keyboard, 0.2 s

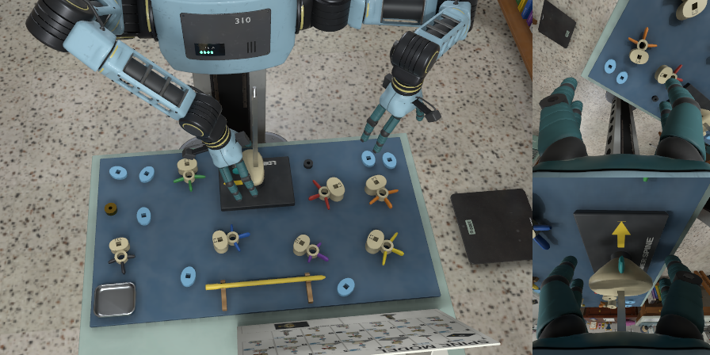R -45 1135 731, 34 94 5, -12 -1 99, 112, tips 18 -66 131, 19 66 131, -19 65 131, -19 -66 131. L 281 1040 780, 0 100 0, -77 0 -64, 112, tips 19 66 131, 19 -66 131, -19 -66 131, -19 66 131. Base. Camera 1219, 1 85 53, 100 -1 0

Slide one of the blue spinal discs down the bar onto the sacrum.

R> a22 r11 s2 q1
